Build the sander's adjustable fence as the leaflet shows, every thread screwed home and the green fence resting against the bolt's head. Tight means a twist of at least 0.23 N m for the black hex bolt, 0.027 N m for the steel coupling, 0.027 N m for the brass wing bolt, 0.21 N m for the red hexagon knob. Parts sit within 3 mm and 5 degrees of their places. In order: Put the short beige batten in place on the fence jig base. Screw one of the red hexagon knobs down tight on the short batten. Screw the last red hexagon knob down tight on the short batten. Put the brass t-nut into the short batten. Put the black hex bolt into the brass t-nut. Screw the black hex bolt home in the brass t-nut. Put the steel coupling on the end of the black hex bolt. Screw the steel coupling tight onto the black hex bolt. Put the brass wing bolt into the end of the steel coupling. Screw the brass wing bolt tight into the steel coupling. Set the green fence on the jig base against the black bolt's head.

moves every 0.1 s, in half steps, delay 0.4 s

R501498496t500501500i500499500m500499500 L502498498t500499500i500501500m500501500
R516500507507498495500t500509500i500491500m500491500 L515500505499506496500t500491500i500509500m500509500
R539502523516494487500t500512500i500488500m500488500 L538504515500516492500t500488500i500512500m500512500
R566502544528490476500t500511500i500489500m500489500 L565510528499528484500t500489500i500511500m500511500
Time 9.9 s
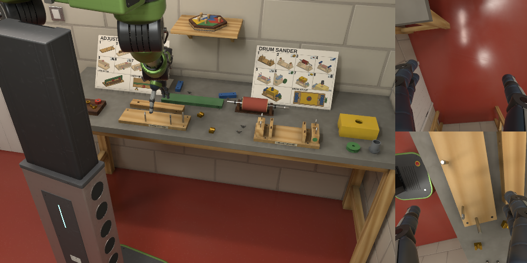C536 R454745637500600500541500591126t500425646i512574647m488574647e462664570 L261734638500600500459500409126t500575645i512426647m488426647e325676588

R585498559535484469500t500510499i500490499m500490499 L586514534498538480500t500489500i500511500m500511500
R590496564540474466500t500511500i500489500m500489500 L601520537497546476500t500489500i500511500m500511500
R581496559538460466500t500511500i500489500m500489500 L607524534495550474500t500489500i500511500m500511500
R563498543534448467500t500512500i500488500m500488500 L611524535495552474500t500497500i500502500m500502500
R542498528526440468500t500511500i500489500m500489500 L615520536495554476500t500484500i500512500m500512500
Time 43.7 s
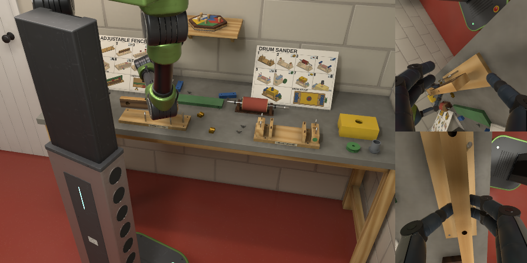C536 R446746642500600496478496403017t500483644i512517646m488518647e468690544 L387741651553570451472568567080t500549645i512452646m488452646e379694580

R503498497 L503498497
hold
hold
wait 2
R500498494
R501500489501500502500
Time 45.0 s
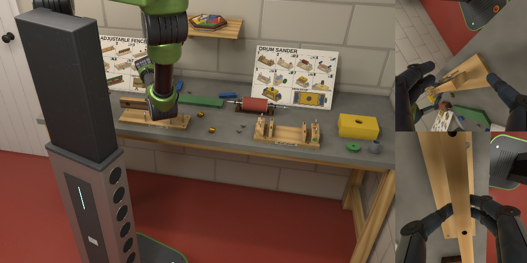C536 R446746641499600496478496403017t500483644i512517646m488518647e468690543 L387741651553570451472568567080t500549645i512452646m488452646e379694581

R497500482499500504500
R497500482
R495502485
R497504490
R499506496
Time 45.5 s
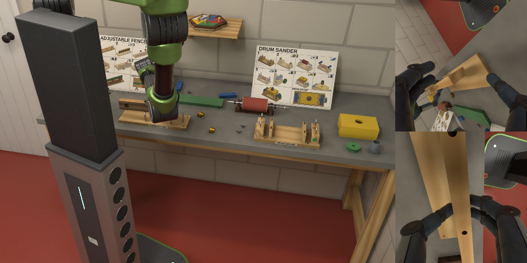C536 R446747638498600495478495403017t500483644i512517646m488518647e469691541 L387741651553570451472568567080t500549645i512452646m488452646e379694581

R499506498
R499506498
hold
R501502496
R501502496
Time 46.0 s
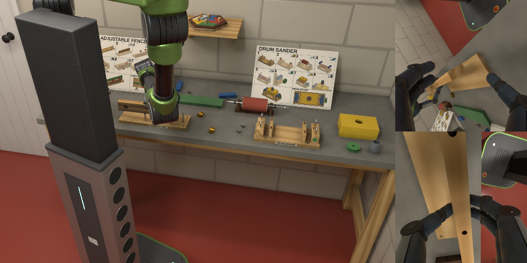C536 R445748636496600495478494403017t500483644i512517646m488518646e469691539 L388741651553570451472568567080t500549645i512452646m488452646e379694581

R501504496
R501508498t500530484m500471485
R499510498
R499512498
R499510496
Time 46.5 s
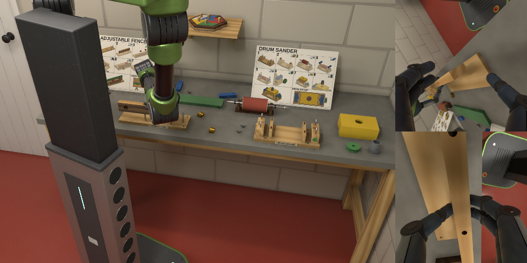C536 R445749636496600495478494403017t500483644i512517646m488518646e469691539 L388741651553570451472568567080t500549645i512452646m488452646e379694581

R501512496
R501512496
R499514496
R499514496
R499514496
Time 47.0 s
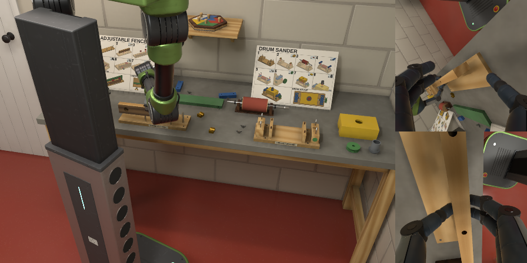C536 R445752636497600495478494403017t500483644i512517646m488518646e469691539 L388741651553570451472568567080t500549645i512452646m488452646e379694581

R499514496
R499514496
R498514499
R498514499
R498512499
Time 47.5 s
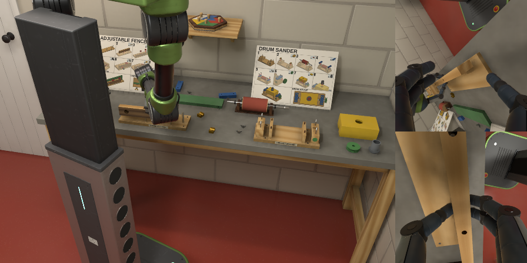C536 R445755636497600495478494403017t500483644i512517646m488518646e469691539 L388741651553570451472568567080t500549645i512452646m488452646e379694581

R497512497
R497512497
R496514495
R498514494
R499514496
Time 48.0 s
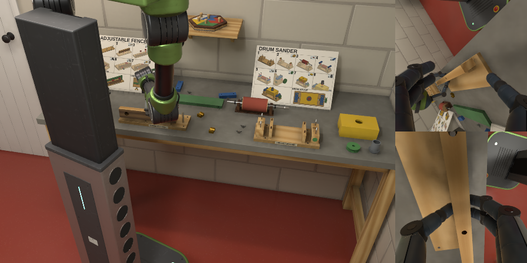C536 R445758636497600495478494403017t500483644i512517646m488518646e469691540 L388741651553570451472568567080t500549645i512452646m488452646e379694581

R499514496
R499514496
R499512496
hold
R501498498500500500500
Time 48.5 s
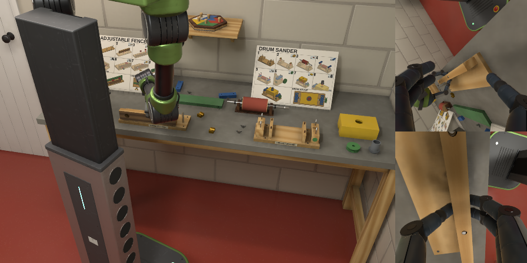C536 R445761636497600495478495403017t500483644i512517646m488517646e469691540 L388741651553570451472568567080t500549645i512452646m488452646e379694581

R499498496
hold
hold
hold
hold
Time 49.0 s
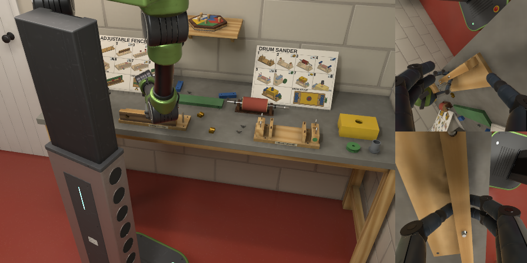C536 R445762636497600495478495403017t500483644i512517646m488517646e469691540 L388741650553570452472568567080t500549645i512452646m488452646e379694581

Rt500528485i500473487m500472486
Rt500514495i500486495m500486495
Rt500499500i500500501m500500501
Rt500499500i500502500m500502500
Rt500498500i500503500m500503500
Rt500498499i500504499m500504499
Rt500492500i500509500m500509500
Rt500484500i500513500m500513500
Rt500488501
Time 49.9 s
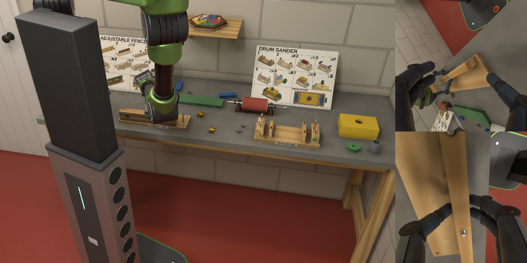C536 R444762636497600495478495403021t500480645i512518647m488519647e469691540 L388741651553570451472568567080t500549645i512452646m488452646e379694581

hold
hold
hold
hold
R501480498
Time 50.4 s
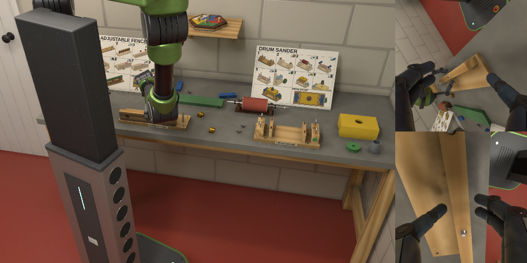C536 R444762636497600495478495403046t500467645i512530647m488531647e469691540 L387741651553570451472568567080t500549645i512452646m488452646e379694581

R502450499
R514434483507500494500
R531438455516498483500
R545460420521494471500
R550480395523490464500
R548494381516484462500
